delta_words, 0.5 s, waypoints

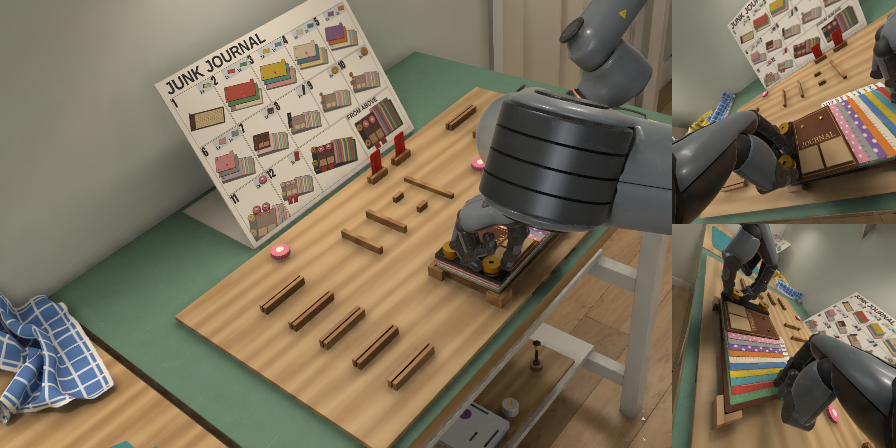R 197 735 975, -16 99 -1, -98 -16 -11, 0, tips 23 42 81, 24 49 125, 6 43 75, -13 40 67. L 114 709 806, 0 100 0, 91 0 -42, 19, tips 18 -28 124, 25 -63 125, 6 -65 125, -14 -43 57. Base. Camera 1581, -9 61 79, 99 14 0

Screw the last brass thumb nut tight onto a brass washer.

R down 1 tipaway 0t500502499i500500499m500500500r500500501 L down 1 near 1 cw 23 close 15t500488497i500505499m500506498r500500501 B500500501
